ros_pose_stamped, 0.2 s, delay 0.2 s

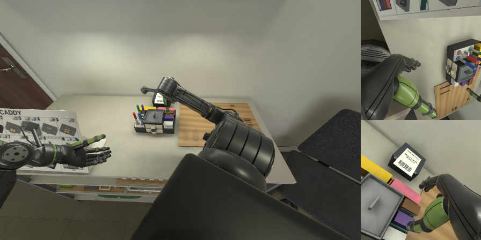R 410 -500 138, 0 0 -100, 51 -86 0, 82, tips 15 1 124, 24 97 126, 6 98 125, -10 40 67, -22 39 60. L 464 -144 183, -43 -88 -20, -28 -8 96, 96, tips 15 12 123, 21 -106 124, 4 -106 125, -13 -107 122, -28 -104 102. Base. Head -58 47. Camera 65 -70 620, 36 -58 -73, -85 -53 0
right_pose: {position: {x: 0.4099, y: -0.4998, z: 0.1382}, orientation: {x: 0.965, y: 0.263, z: 0.001, w: 0.000}}
right_gripper: {position: 0.0817}
right_thumb: {thumb_x: 0.0153, thumb_y: 0.0006, thumb_z: 0.1243}
right_index: {index_x: 0.0239, index_y: 0.0967, index_z: 0.1256}
right_middle: {middle_x: 0.0060, middle_y: 0.0980, middle_z: 0.1247}
right_ring: {ring_x: -0.0098, ring_y: 0.0399, ring_z: 0.0666}
right_little: {little_x: -0.0217, little_y: 0.0392, little_z: 0.0596}
left_pose: {position: {x: 0.4640, y: -0.1444, z: 0.1825}, orientation: {x: 0.730, y: -0.256, z: -0.076, w: 0.630}}
left_gripper: {position: 0.0960}
left_thumb: {thumb_x: 0.0150, thumb_y: 0.0120, thumb_z: 0.1231}
left_index: {index_x: 0.0211, index_y: -0.1057, index_z: 0.1242}
left_middle: {middle_x: 0.0040, middle_y: -0.1062, middle_z: 0.1253}
left_ring: {ring_x: -0.0125, ring_y: -0.1069, ring_z: 0.1215}
left_little: {little_x: -0.0282, little_y: -0.1044, little_z: 0.1022}
base: {forward: 0.0000, left: 0.0000, turn_left: 0.000}
head: {pan: -1.012, tilt: 0.821}

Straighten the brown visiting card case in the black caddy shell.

right_pose: {position: {x: 0.4104, y: -0.4984, z: 0.1227}, orientation: {x: 0.965, y: 0.263, z: 0.001, w: 0.000}}
right_gripper: {position: 0.0455}
right_thumb: {thumb_x: 0.0152, thumb_y: 0.0205, thumb_z: 0.1244}
right_index: {index_x: 0.0239, index_y: 0.0783, index_z: 0.1256}
right_middle: {middle_x: 0.0060, middle_y: 0.0785, middle_z: 0.1250}
right_ring: {ring_x: -0.0099, ring_y: 0.0399, ring_z: 0.0662}
right_little: {little_x: -0.0215, little_y: 0.0393, little_z: 0.0591}
left_pose: {position: {x: 0.4641, y: -0.1444, z: 0.1824}, orientation: {x: 0.730, y: -0.256, z: -0.076, w: 0.630}}
left_index: {index_x: 0.0211, index_y: -0.1056, index_z: 0.1242}
base: {forward: 0.0001, left: 0.0000, turn_left: 0.000}
